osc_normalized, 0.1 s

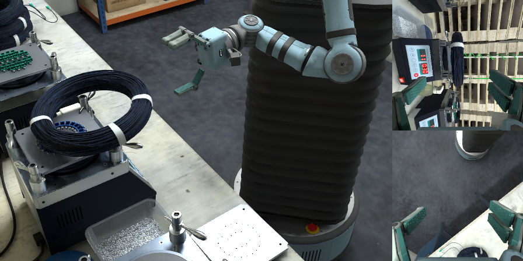R 553 -212 286, 0 0 -100, 0 100 0, 120. L 334 463 280, 66 75 -10, 10 5 99, 120. Camera 86 1354 852, 17 -76 -63, -98 -20 -1

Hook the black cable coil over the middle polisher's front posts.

done
